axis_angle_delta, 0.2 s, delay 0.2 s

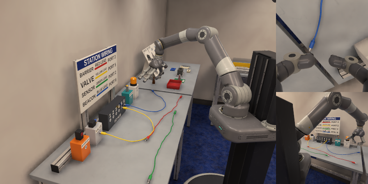R 407 -580 123, 13 -3 -99, 85 52 10, 23, tips 0 -24 158, 30 125 157, 0 22 160, -30 124 158. Base. Camera 694 1021 699, -9 -92 -39, -100 10 1

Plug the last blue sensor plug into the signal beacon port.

position: 0.1 -3.2 -5.9; rotation: -0.41 0.64 -0.65 4.7; gripper: 2.3; thumb: 0.0 0.0 0.0; index: 0.0 -0.1 0.0; middle: 0.0 0.0 0.0; ring: 0.0 0.1 -0.1
base: 0.0 0.0 0.0
